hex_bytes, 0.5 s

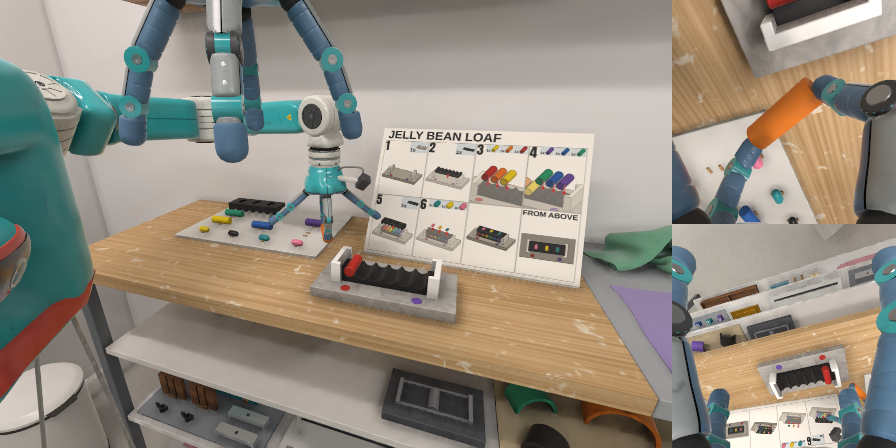R -62 21 239, 0 100 0, -14 0 99, 126, tips 0 -73 123, 72 0 123, 0 72 123, -72 0 123. L -23 252 623, 0 100 0, 13 0 -99, 51, tips 0 33 124, 103 0 101, 0 -32 123, -104 0 100. Base. Camera 348, 0 37 93, 100 1 0

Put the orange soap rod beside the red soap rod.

800800800800800800000800800800800800800800800800800800800A8DAEA7FB80480BC57B5F800800800800800800800800800800800800800800800
